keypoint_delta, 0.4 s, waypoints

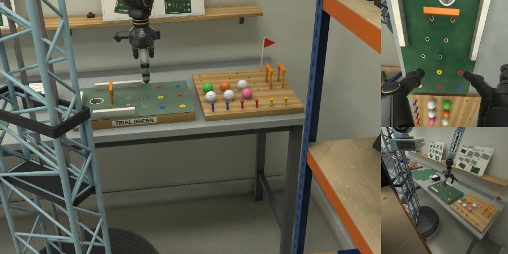R -193 708 1674, 0 100 1, -12 -1 99, 93, tips 0 -60 176, 30 124 157, 0 57 178, -30 124 157. Base. Camera 832, -2 50 87, 100 3 0

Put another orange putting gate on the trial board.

R652494533500499496498499505t500500500i500500500m500501500r500500500 B500500500
